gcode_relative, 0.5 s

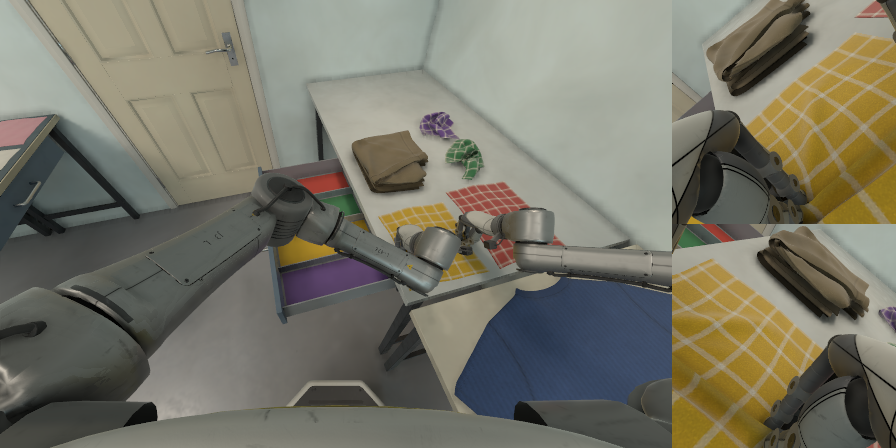R 577 -396 817, 1 0 -100, 94 33 1, 0, tips 17 40 135, 24 53 135, 7 59 136, -11 51 131. L 533 -221 817, 1 0 -100, -99 -14 -1, 0, tips 18 -44 134, 27 -55 136, 6 -54 135, -11 -51 132. Base. Head 0 52. Camera 129 -3 1470, 62 0 -78, 0 -100 0

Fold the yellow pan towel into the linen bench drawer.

T1 G91 G1 X4.9 Y0.6 Z26.7 A0.2 B-1.0 C0.0 S0.0
T2 G91 G1 X5.1 Y0.7 Z26.3 A0.4 B-0.9 C0.0 S0.0
